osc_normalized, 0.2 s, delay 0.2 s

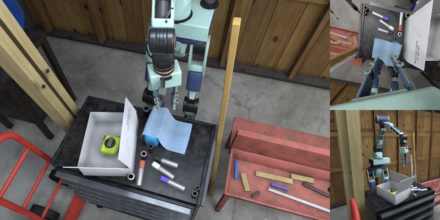R 539 92 259, 2 4 -100, 46 -89 -2, 39. Camera 1037 235 984, -54 -16 -82, -27 96 -1

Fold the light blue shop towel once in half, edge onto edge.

[-0.064, 0.148, -0.215, -0.006, 0.008, -0.166, 0.54]
